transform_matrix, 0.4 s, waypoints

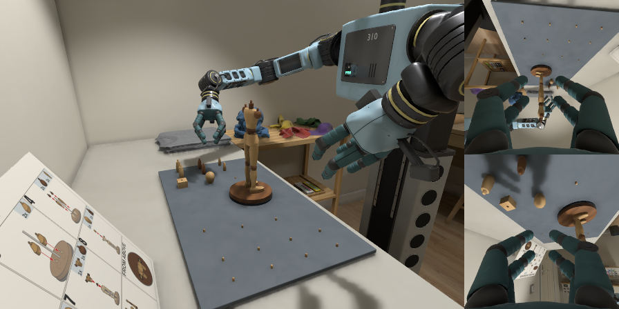R 555 -109 941, 12 66 -74, -98 18 1, 23, tips 19 -20 131, 19 19 131, -19 19 131, -19 -19 131. L 382 320 1005, 17 -65 -74, 97 24 0, 41, tips 18 28 131, 19 -29 131, -19 -28 131, -19 28 131. Base. Camera 634 685 1165, -18 -93 -34, -98 19 -2
right matrix: -0.142 -0.983 0.118 0.555 -0.726 0.184 0.663 -0.109 -0.673 0.008 -0.739 0.941; gripper: 0.023; thumb: 0.019 -0.020 0.131; index: 0.019 0.019 0.131; middle: -0.019 0.019 0.131; ring: -0.019 -0.019 0.131
left matrix: -0.175 0.970 0.166 0.382 0.719 0.242 -0.652 0.320 -0.673 0.005 -0.740 1.005; gripper: 0.041; thumb: 0.018 0.028 0.131; index: 0.019 -0.029 0.131; middle: -0.019 -0.028 0.131; ring: -0.019 0.028 0.131
base: 0.000 0.000 0.000

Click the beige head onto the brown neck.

right matrix: -0.134 -0.982 0.130 0.564 -0.706 0.187 0.683 -0.083 -0.695 0.000 -0.719 0.870; index: 0.019 0.020 0.131; ring: -0.019 -0.018 0.131
left matrix: -0.175 0.971 0.165 0.382 0.719 0.241 -0.652 0.320 -0.673 0.004 -0.740 1.005; thumb: 0.018 0.029 0.131
